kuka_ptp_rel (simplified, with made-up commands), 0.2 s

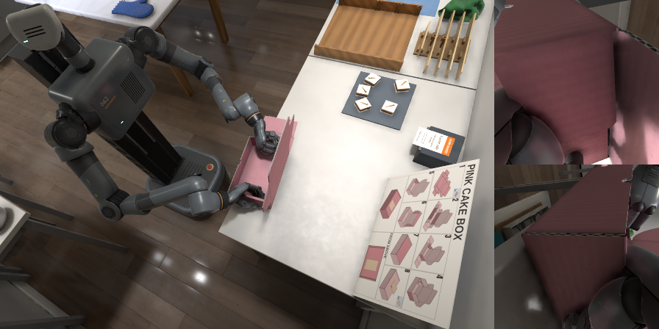R joints 27 31 -24 96 57 -54 -79, 675 -119 825, 71 2 -71, -5 100 -1, 8, tips 17 38 123, 25 61 123, 6 63 124, -14 62 121. L joints 19 31 -32 102 26 -33 -59, 676 114 838, 87 11 -48, -14 99 -2, 0, tips 16 -33 108, 24 -47 107, 6 -47 66, -13 -42 57. Torso joints 582. Base. Camera 922 -343 1768, -33 33 -89, 89 43 -17

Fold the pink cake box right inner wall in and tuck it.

R: PTP_REL {A1 2.19, A2 0.07, A3 -0.23, A4 -0.92, A5 0.23, A6 -3.73, A7 3.39}
R: GRIP(0.0)
R: SET_thumb({thumb_x 1.8, thumb_y 14.7, thumb_z -7.7})
R: SET_index({index_x -0.9, index_y -7.3, index_z -1.7})
R: SET_middle({middle_x 0.0, middle_y -3.9, middle_z -2.0})
R: SET_ring({ring_x 0.1, ring_y -2.7, ring_z -1.0})
L: PTP_REL {A1 -0.03, A2 0.05, A3 0.02, A4 0.06, A5 0.04, A6 0.01, A7 0.00}
